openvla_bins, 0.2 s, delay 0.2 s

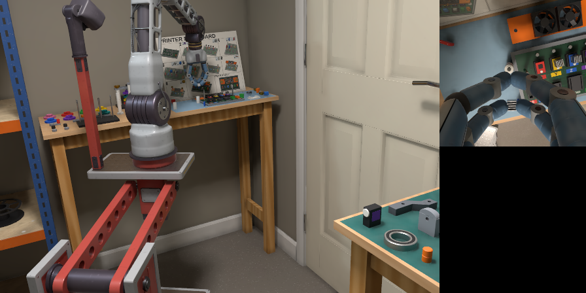R -97 -291 1895, 6 89 45, 97 -16 19, 0, tips 18 -8 147, 18 5 147, -18 11 147, -18 -14 146. Base. Camera 1272, -6 -95 -32

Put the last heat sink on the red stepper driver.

129 128 129 135 199 162 0 128 128 128 128 128 128 128 128 128 128 128 128 128 128 128
